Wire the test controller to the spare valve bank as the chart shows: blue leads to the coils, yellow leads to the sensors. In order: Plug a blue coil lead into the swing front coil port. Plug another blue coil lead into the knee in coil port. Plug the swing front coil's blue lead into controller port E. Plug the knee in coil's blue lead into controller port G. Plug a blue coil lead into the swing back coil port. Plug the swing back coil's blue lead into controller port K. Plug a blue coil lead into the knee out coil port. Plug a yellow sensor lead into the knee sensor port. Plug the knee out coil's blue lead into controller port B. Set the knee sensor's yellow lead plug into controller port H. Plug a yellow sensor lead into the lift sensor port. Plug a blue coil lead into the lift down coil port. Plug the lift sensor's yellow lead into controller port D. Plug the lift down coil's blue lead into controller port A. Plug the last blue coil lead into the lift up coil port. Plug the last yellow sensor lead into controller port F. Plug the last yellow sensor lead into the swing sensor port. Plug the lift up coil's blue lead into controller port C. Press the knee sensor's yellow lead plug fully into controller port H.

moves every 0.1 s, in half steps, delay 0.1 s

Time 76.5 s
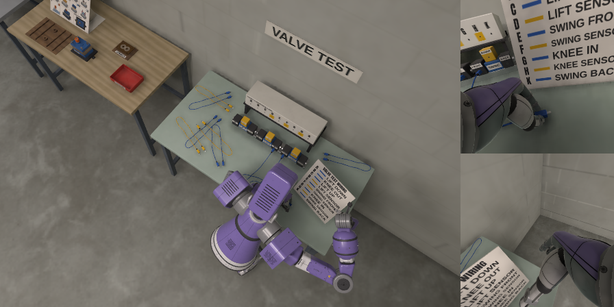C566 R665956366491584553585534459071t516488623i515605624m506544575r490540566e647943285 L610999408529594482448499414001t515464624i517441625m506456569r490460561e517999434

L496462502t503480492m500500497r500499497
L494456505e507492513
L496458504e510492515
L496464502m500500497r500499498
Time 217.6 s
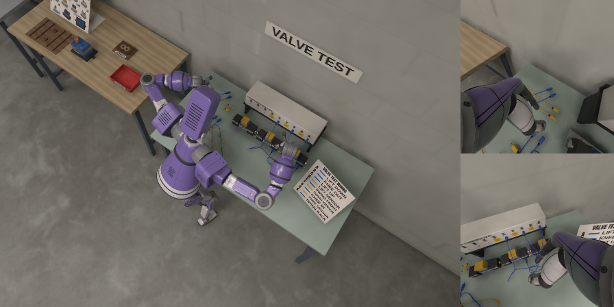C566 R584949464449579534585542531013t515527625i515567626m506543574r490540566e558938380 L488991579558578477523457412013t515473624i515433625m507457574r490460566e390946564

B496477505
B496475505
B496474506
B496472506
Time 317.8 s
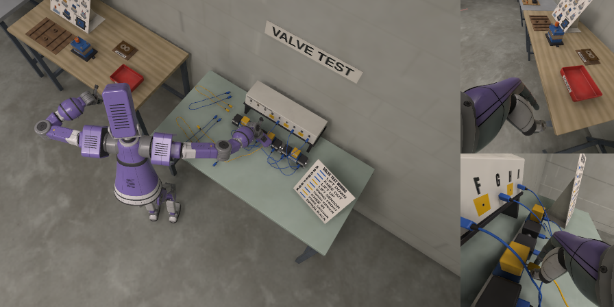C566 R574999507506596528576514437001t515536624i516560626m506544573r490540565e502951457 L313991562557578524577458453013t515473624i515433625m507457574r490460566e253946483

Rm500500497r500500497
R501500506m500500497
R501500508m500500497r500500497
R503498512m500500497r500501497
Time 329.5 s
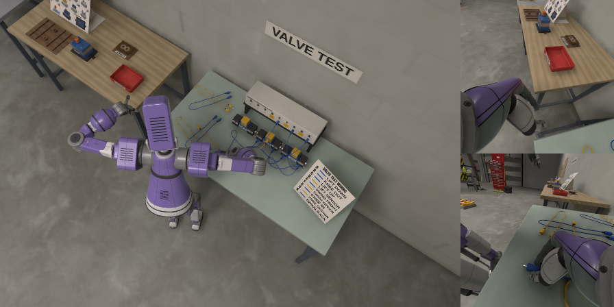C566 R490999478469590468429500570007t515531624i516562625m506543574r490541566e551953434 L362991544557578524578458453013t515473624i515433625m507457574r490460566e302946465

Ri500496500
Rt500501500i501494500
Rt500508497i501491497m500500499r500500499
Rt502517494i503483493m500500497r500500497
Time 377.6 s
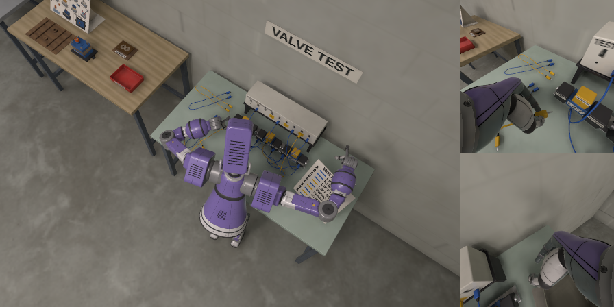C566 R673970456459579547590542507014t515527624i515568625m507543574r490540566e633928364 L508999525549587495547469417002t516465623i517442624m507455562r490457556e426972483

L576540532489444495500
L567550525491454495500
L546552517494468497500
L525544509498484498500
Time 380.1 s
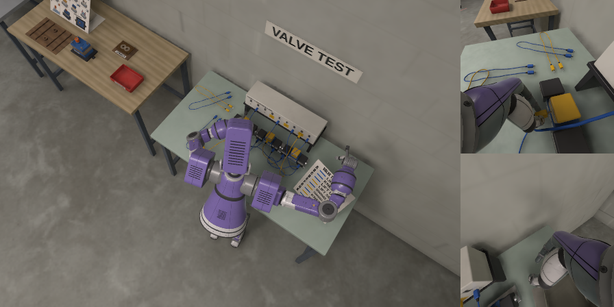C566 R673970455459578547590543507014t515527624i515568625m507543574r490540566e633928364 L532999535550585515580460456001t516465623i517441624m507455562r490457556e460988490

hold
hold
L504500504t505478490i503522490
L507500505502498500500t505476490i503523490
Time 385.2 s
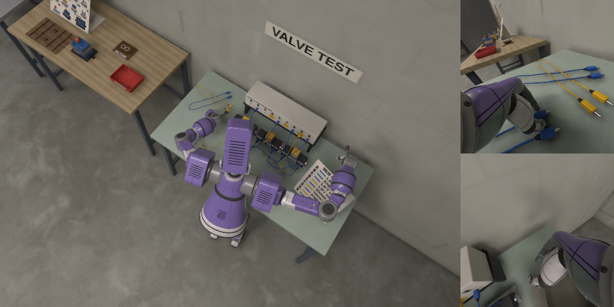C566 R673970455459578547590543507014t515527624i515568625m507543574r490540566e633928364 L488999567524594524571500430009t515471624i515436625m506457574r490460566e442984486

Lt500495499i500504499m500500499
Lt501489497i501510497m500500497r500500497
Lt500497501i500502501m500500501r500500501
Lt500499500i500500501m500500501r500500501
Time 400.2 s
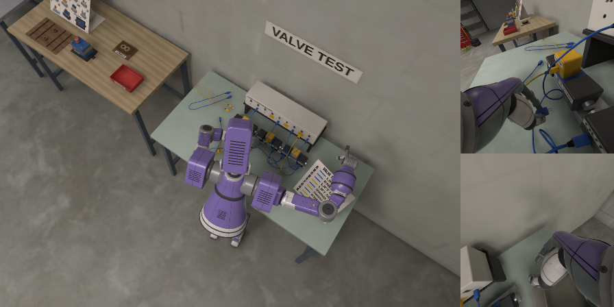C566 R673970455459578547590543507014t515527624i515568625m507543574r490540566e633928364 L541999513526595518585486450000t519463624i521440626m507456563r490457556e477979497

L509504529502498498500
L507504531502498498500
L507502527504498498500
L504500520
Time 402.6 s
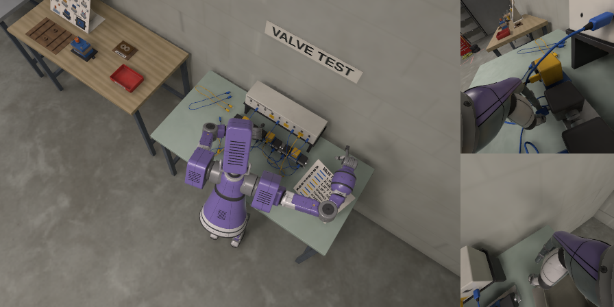C566 R673970455459578547590543507014t515527624i515568625m507543574r490540566e633928364 L544999523522597509584486447000t519463624i520441626m507456563r490457556e483975498

Lt505475489i501526488
L504502504500498500500t505473487i501528486
L507502505500496500500t505472487
L505502506500494500500t505471486i505525488
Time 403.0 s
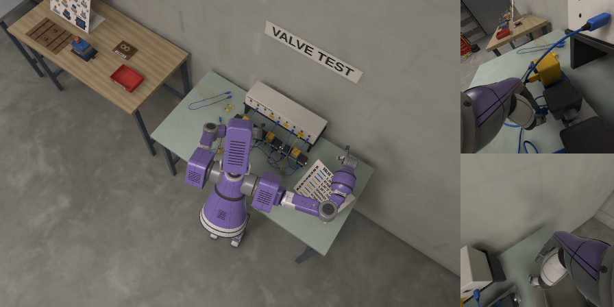C566 R673970455459578547590543507014t515527624i515568625m507543574r490540566e633928364 L545999524522597509584486448000t519464624i516442625m507456563r490457556e483975498

L505502506500494500500
L507502507500494500500
L507502509
L507500511
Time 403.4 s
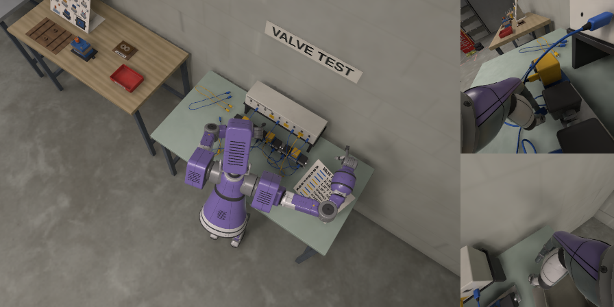C566 R673970455459578547590542507014t515527624i515568625m507543574r490540566e633928364 L546999524521597509586486451000t518463624i516440625m507456563r490457556e485975497

L507500513
L507500513t506473488
hold
hold
L503502508
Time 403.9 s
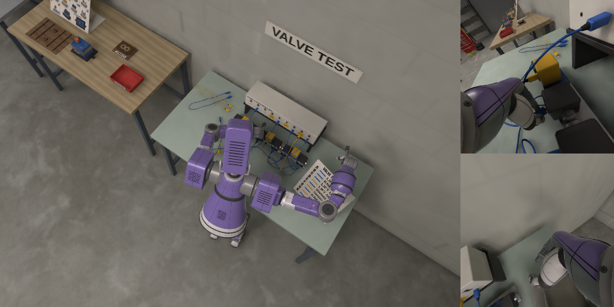C566 R673970455459578547590542507014t515527624i515568625m507543574r490540566e633928364 L546999524521597509586486451000t517462624i516440625m507456563r490457556e486975497

L500502502t501479491i504522491
L498502502t500493498i501508498
L500500504t500501500i500499500
L500500502i500499500
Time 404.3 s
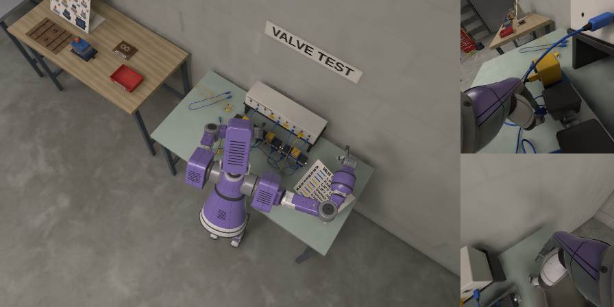C566 R673970455459578547590542507014t515527624i515568625m507543574r490540566e633928364 L546999524521597510586486451001t516463624i515439626m507456563r490457556e485975497

L498500502t501502500i500499500
L496500500502502500500i500499500
L494498501t500507500i500495500m500500502r500501502
Lt499508500i500494499m500501505r500501505
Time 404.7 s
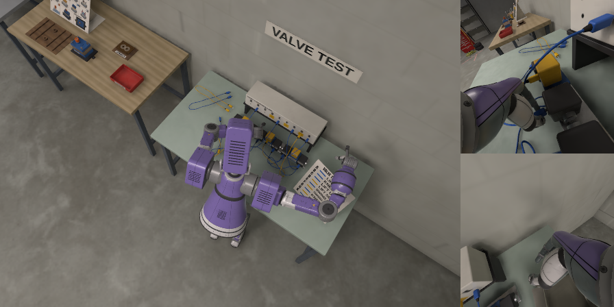C566 R673970456459578547590543507014t515527624i515568625m507543574r490540566e633928364 L545999524521597510586486450004t517466624i515437626m507456563r490457556e484975497

Lm500501504r500501505
Li500499500m499501507r500501506
Lm499500506r500501505
L500500498t499501500r500501504
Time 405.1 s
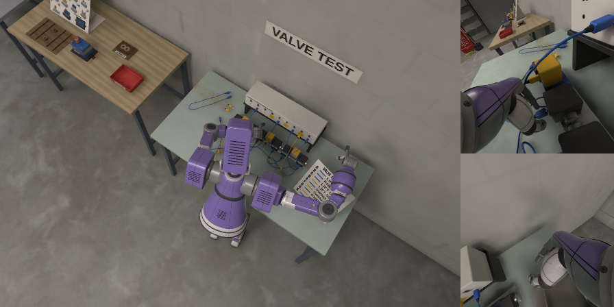C566 R673970455459578547590543507014t515527624i515568625m507543574r490540566e633928364 L545999524521597510586486450014t516473624i515431625m506457570r490459562e484975497

L498500496
L498500496m500500502r500500501
Lr500500501
hold
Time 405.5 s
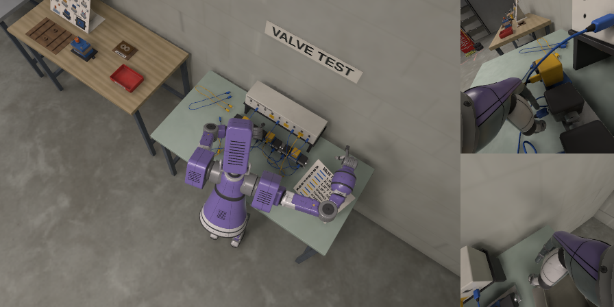C566 R673970455459578547590543507014t515527624i515568625m507543574r490540566e633928364 L545999524521597510586486450014t515474624i515432626m506457574r490460566e483976497

Lt500498500i500503500
Lt500496500i500505500
Li500505500
Lt500496500i500506500
L500500498500500498500t500497500i500506500
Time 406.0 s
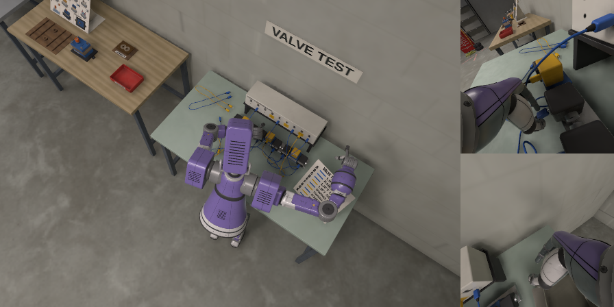C566 R673970456459578547590543507014t515527624i515568625m507543574r490540566e633928364 L545999524521597510586486450008t515470624i516436626m506457574r490460566e483976497

Lt500497500i501506500
L500500500t500497500i501507499
Lt500496500i501506499
Li500506500
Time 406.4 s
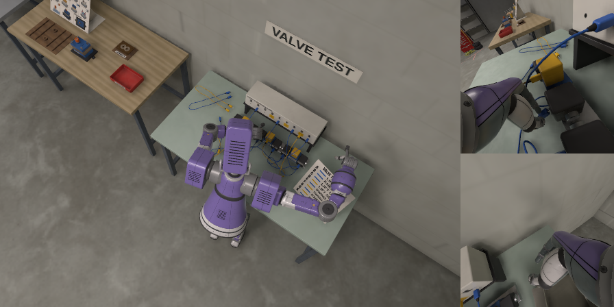C566 R673970455459578547590543507014t515527624i515568625m507543574r490540566e633928364 L545999524522597510586486450001t515466624i516444626m506457574r490460566e483976497

Lt499496500i500504500
Lt499496500i500504499
Lt500496500
Lt500496500
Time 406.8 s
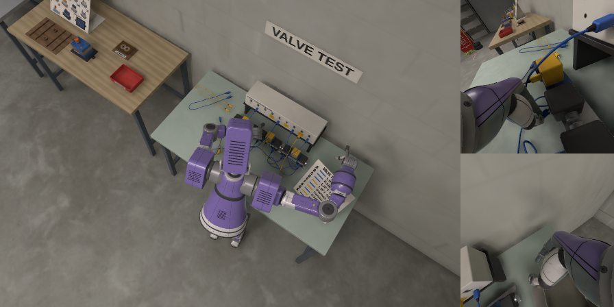C566 R673970455459578547590543507014t515527624i515568625m507543574r490540566e633928364 L545999524522597510586486450000t515463624i517451625m506457574r490460566e483976497

L502500504t501494500
L503500506t500497499i500501500
L505500508t500496499m500500499
L507500507t503478490i505523489r500500499
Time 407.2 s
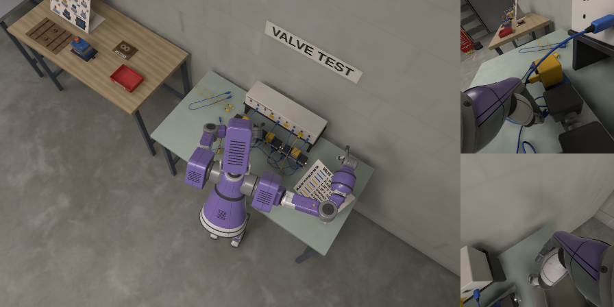C566 R673970455459578547590543507014t515527624i515568625m507543574r490540566e633928364 L545999524522597510586486450000t515462625i517450625m506457574r490460566e483976497

L509500507t502483494i503518492m500500497r500500497
L511500507t501491497i502512496m500500497
L511500511t502493498i502510496m500500497r500500497
L511500513
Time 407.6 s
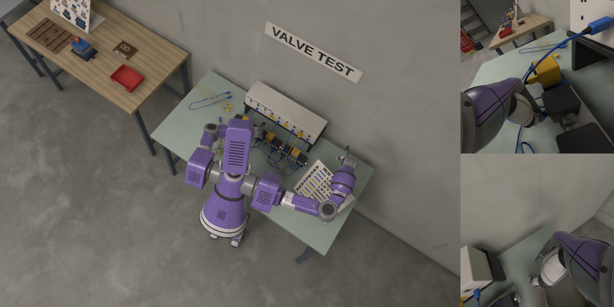C566 R673970455459578547590542507014t515527624i515568625m507543574r490540566e633928364 L546999525522597510586486451000t514460624i517450625m506457571r490460563e485975497

L511502513
hold
Li501508497
Lt502490497i501509497
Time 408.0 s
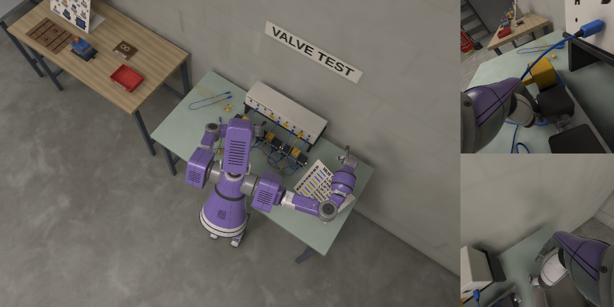C566 R673971456459578547590543507014t515527624i515568625m507543574r490540566e633928364 L548999527522597510586486450000t514460624i518450625m506457570r490460562e486975497

Lt501489496i501510496m500500499r500499499
Lt502488496i502511496
L498500500t502487495i502513495m500499498
Lt502487495i502514494r500500499
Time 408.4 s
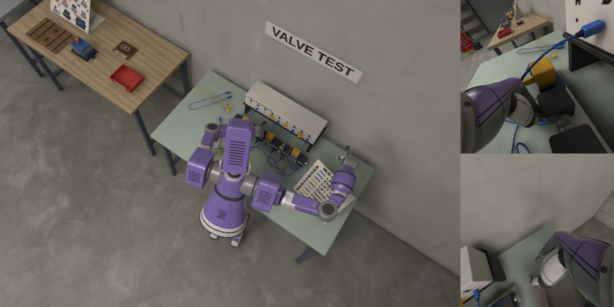C566 R673970455459578547590543507014t515527624i515568625m507543574r490540566e633928364 L547999527522597510586486450000t514459624i518450625m506457569r490459561e486975497

Lt502490496i501510496
Lt502487495i502512495
Lt503483494i503516493m500500499
Lt503482493i503518492r500500499
Lt504481493i504519492m500500498r500499499
Lt504480492i503520491r500499498
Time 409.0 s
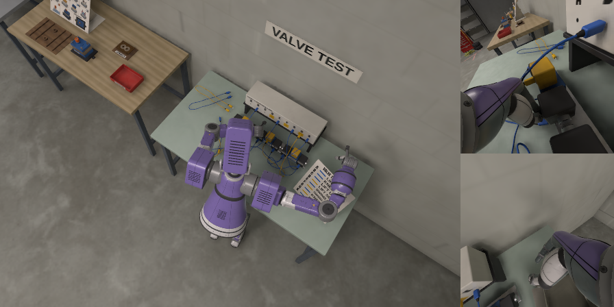C566 R673970456459578547590543507014t515527624i515568625m507543574r490540566e633928364 L547999527522597510586486450000t513459624i518451625m506456567r490459560e486975497

Lt504483493i503516492m500500499r500500499
L498502498t503495497i500502498m500501503r500501503
L498502496t503509500i498485502m500501507r500502506
L495502494t502514501i498481502m500501507r500501507
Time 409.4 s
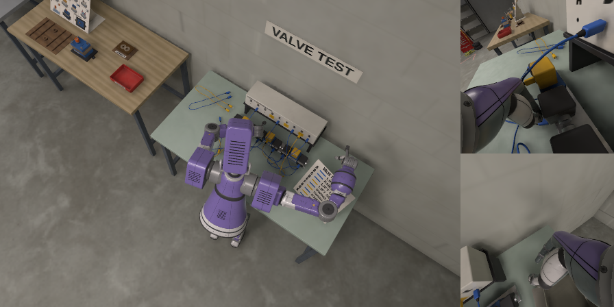C566 R673970455459578547590543507014t515527624i515568625m507543574r490540566e633928364 L547999527522597510586486450000t513460623i517450625m506456568r490459560e486975497

L493500493i498485500m500500505
L491500491500500502500i499492499
L493500493t500503500
hold
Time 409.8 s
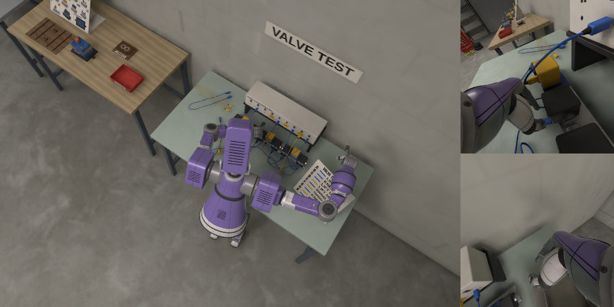C566 R673970455459578547590543507014t515527624i515568625m507543574r490540566e633928364 L545999525522597510586486450013t515473625i515434625m506457574r490460566e484975497

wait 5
L502498500
hold
L502500502
hold
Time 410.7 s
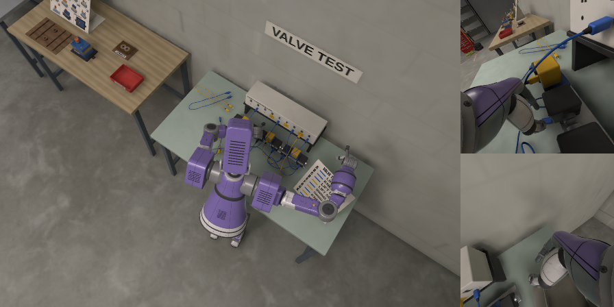C566 R673970455459578547590543507014t515527624i515568625m507543574r490540566e633928364 L545999525521597510586486450014t515474624i515433625m506457574r490460566e484976497

L500500500
L500498498
L496488498502502500500e493490507
L491474495504506500500e483484512
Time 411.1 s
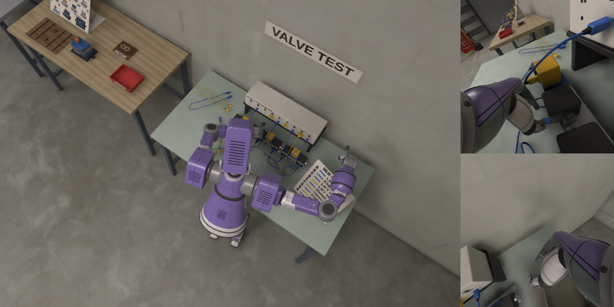C566 R673970456459578547590543507014t515527624i515568625m507543574r490540566e633928364 L545999525522597510586486450014t515474624i515433625m506457574r490460566e484976497

L476464482512516499500
L458462468520528498500
L446470461526538495500
L441480460527542493500
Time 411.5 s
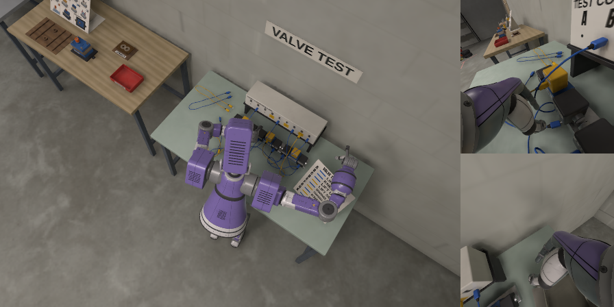C566 R673970456459578547590543507014t515527624i515568625m507543574r490540566e633928364 L539999521525595518577492437014t515474624i515433625m506457574r490460566e476973500

L450500467523536492500
L463514476517530492500e437494495
L483522488510518495500
L498520496504508498500
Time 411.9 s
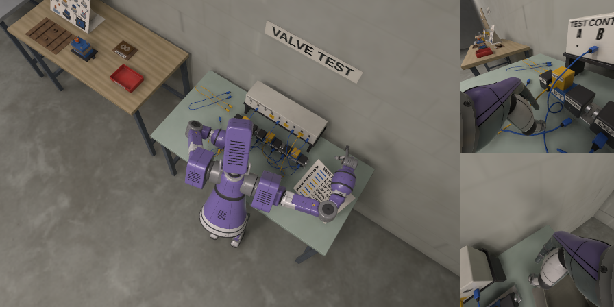C566 R673970455459578547590543507014t515527624i515568625m507543574r490540566e633928364 L530999515535590525558499419014t515474624i515433625m506457574r490460566e459971499

L502514500
hold
hold
hold
L507506505500498500500
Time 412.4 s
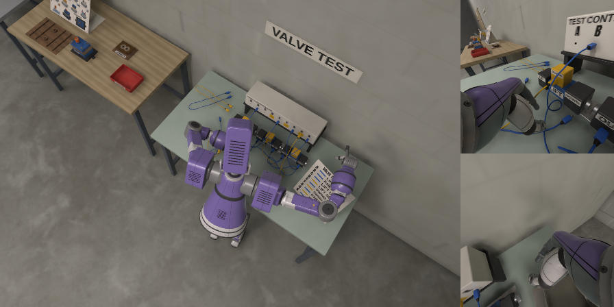C566 R673970455459578547590542507014t515527624i515568625m507543574r490540566e633928364 L531999514536590525557500418014t515474624i515433625m506457574r490460566e457972499

L517512510500496500500
L528520515500492500500
L534526521500490500500
L537532524500488500500
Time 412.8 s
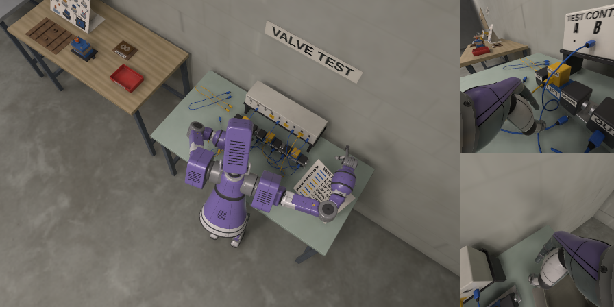C566 R673970455459579547590542507014t515527624i515568625m507543574r490540566e633928364 L535999517535590526560500420014t515474624i515433625m506457574r490460566e461974499

L537536526500488500500
L535536526500488500500e550514493
L535538524502490500500e549514491
L526536519502492500500e539514490
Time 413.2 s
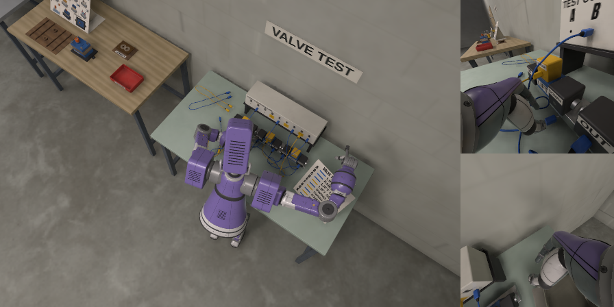C566 R673970455459579547590542507014t515527624i515568625m507543574r490540566e633928364 L542999523533590529567500426014t515474624i515433625m506457574r490460566e471978497

L517536510500494500500
L509524507
L504518504
hold
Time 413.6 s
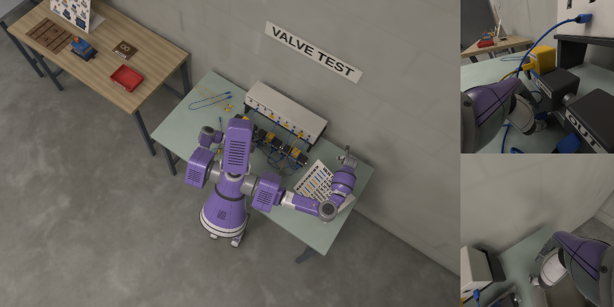C566 R673970456459578547590543507014t515527624i515568625m507543574r490540566e633928364 L546999525532590531570500428014t515474624i515433625m506457574r490460566e478981495

hold
Lt500499500i500502500
Lt500495499i501504499m500500499r500500499
Lt501488497i502510497m500500497r500500497
L500502500t501482495i502516495
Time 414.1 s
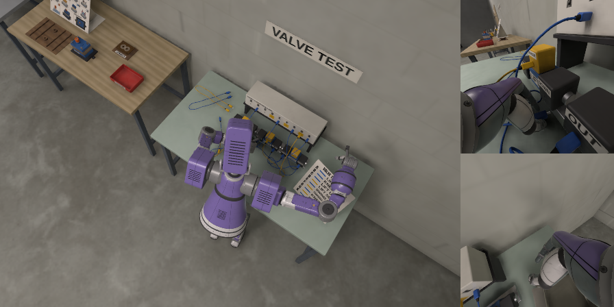C566 R673970455459578547590543507014t515527624i515568625m507543574r490540566e633928364 L546999525532590531570500428010t516471624i516435625m506457574r490460566e478981495

Lt501481494i502517495m500500497r500500497
Lt501488496i502511497m500500497r500500497
Lt501486496i502513496m500500497
L500498498t501485495i502514495m500500497r500500497
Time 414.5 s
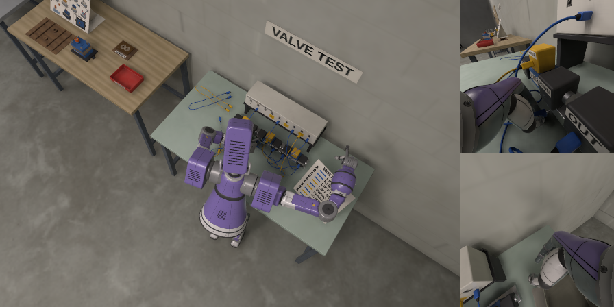C566 R673970455459578547590543507014t515527624i515568625m507543574r490540566e633928364 L546999525532590531570500428001t516464623i516440624m506457570r490460562e478982495

L497496494t501484495i502515495m500500497r500500497
L489490489t502483494i503516494m500500497
L482484484i503517494m500500497r500499497
L478476480t502482493i503518493m500500497
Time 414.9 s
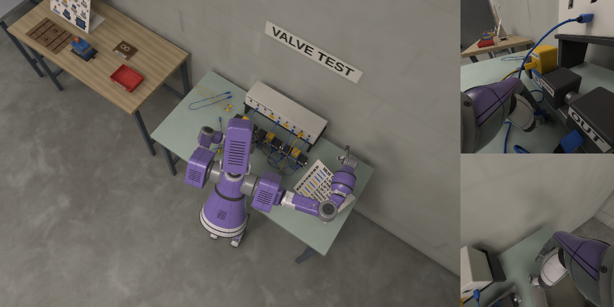C566 R673970456459578547590543507014t515527624i515568625m507543574r490540566e633928364 L544999523532590531569500428000t515464623i516440624m507457566r490459558e477981495

L480470478i503519493m500499498
L484464484t502481493r500499499e485484510
L491464491e491482511
L494470497
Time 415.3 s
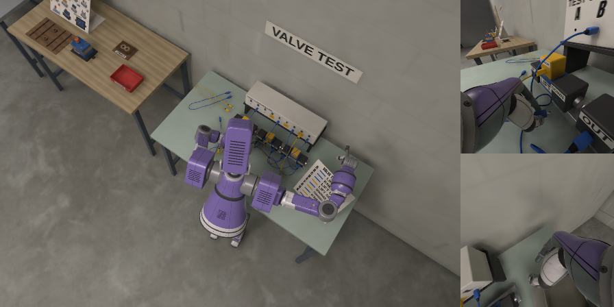C566 R673970455459578547590543507014t515527624i515568625m507543574r490540566e633928364 L541999520532590531569500428001t515464623i517441625m507456563r490458556e472980496

L496480498
hold
hold
L500500500
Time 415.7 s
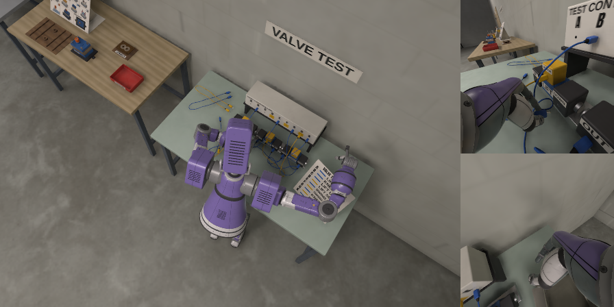C566 R673970455459578547590543507014t515527624i515568625m507543574r490540566e633928364 L540999519532590531570500428000t515463623i517440625m507456563r490458556e471978497

hold
L500500500500498500500
L502500500498490498500
L504498500493484495500
L506496503491478493500
L509498505491472491500
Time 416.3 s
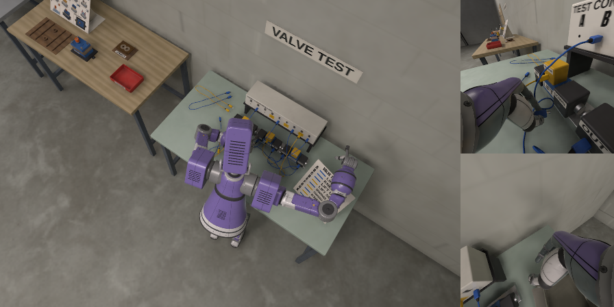C566 R673970455459578547590543507014t515527624i515568625m507543574r490540566e633928364 L540999519531590531574497433000t515463623i517440625m507456563r490458556e472978497

L511500509493472491500
L511500511493476493500e522502498
L509500513495482494500
L509498511498490496500
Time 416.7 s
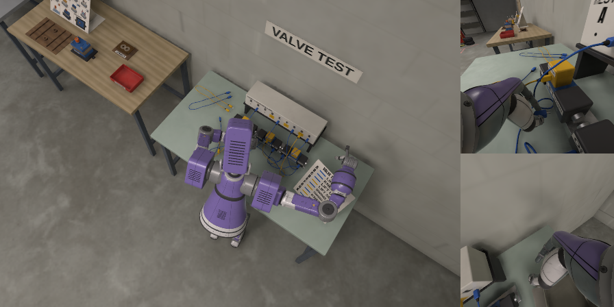C566 R673970455459578547590543507014t515527624i515568625m507543574r490540566e633928364 L542999521531590531585489448000t515463623i517440625m507456563r490458556e476980496

L505500506498496498500
L502500502500498498500
L500500500
hold
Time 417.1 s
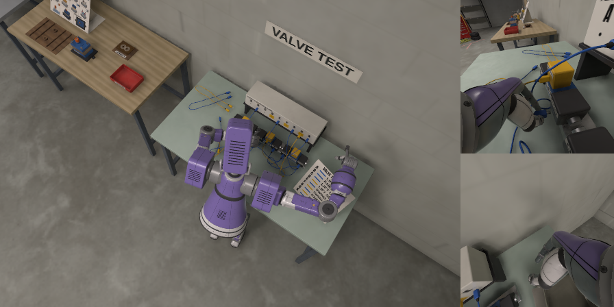C566 R673970456459578547590543507014t515527624i515568625m507543574r490540566e633928364 L543999523531590532587486453000t515463623i517440625m507456563r490458556e478980496

hold
hold
L500500500504496498500
L500500500508494497500
L500500500506494497500
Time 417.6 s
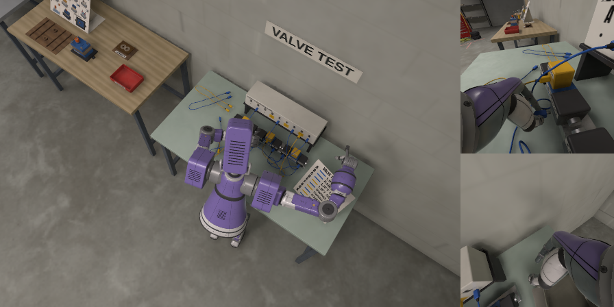C566 R673970456459578547590543507014t515527624i515568625m507543574r490540566e633928364 L543999523532589533588486454000t515463623i517440625m507456563r490458556e478980495

L502500500
L504500504502498500500
L505500506
L505500506
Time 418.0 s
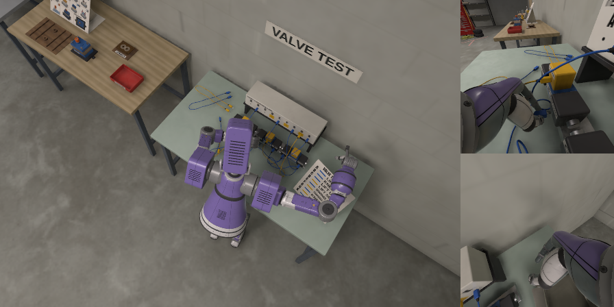C566 R673970455459578547590543507014t515527624i515568625m507543574r490540566e633928364 L544999523532587537589486456000t515463623i517440625m507456563r490458556e479981495

L505500506
L505502506
L504502504
hold
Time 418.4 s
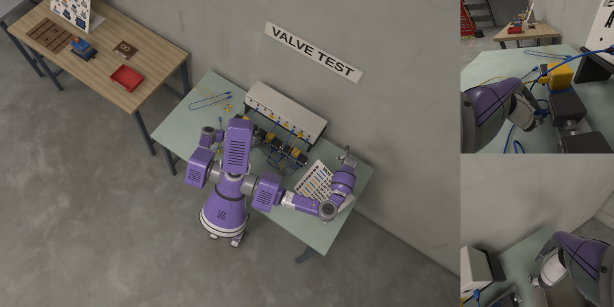C566 R673970455459578547590543507014t515527624i515568625m507543574r490540566e633928364 L545999524531588537589487456000t514463623i517440625m507456563r490458556e480981495

hold
hold
L504500504t505477490i503524489m500499499r500499500
L509498505500498498500t505476489i503525488
L511498507500494498500t505475489i504527488
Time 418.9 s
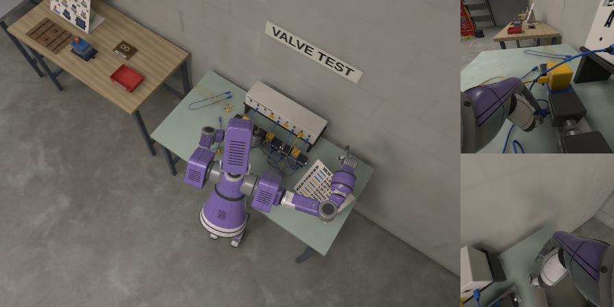C566 R673970455459578547590542507014t515527624i515568625m507543574r490540566e633928364 L545999524531588537589487456000t514463623i517440625m507455563r490458556e480981495

L511498507500494500500
L511500507500496500500
L511500509502496500500
L511500511
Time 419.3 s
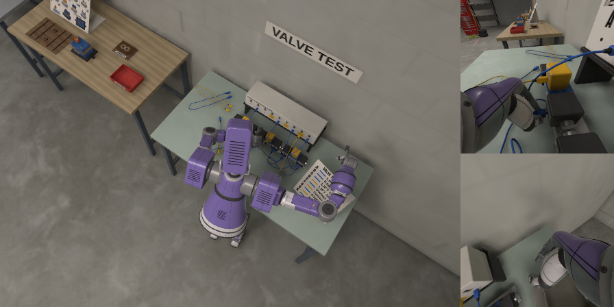C566 R673970455459578547590542507014t515527624i515568625m507543574r490540566e633928364 L546999525530588538591487460000t513462623i516439625m507455562r490457556e482981494

L513500513
L513500513
L511500509500502498500i506529486
hold
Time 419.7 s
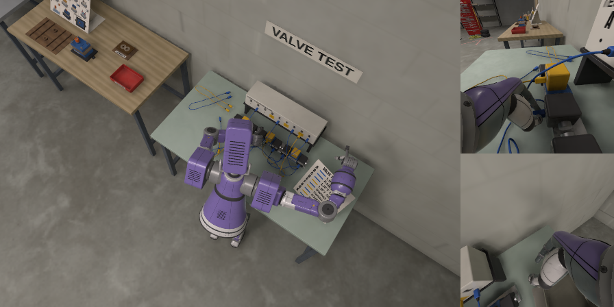C566 R673970455459578547590542507014t515527624i515568625m507543574r490540566e633928364 L547999526529588539591487461000t512461622i515439625m507455562r490457556e484981494

Lt508478490i506528487
L509500505
L504500504
L500500502t506483493i504522491
L498500502t501494498i501508498
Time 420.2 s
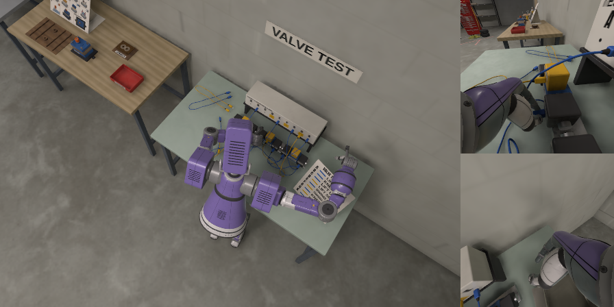C566 R673970455459578547590542507014t515527624i515568625m507543574r490540566e633928364 L546999526529588538591487461000t513461623i515439625m507455562r490457556e483981494

L496498502t499500500i500499500
L496496500t500501500i500498500
L494494497i500498500
L487484487498506498500t501501500i500498500
